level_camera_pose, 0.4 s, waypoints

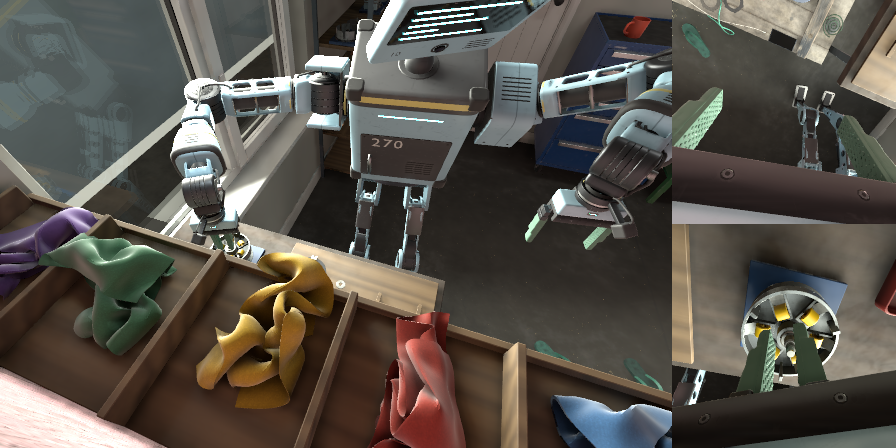R -316 738 549, 0 100 -1, -99 0 -11, 19. L 477 563 430, 0 100 0, -98 0 18, 110. Base. Camera 1685, -1 76 65, 100 1 0
R421685387500600499401500489019 L619641358500600500402500518110 B500500500

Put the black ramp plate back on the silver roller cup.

R419681391499600500402499519019
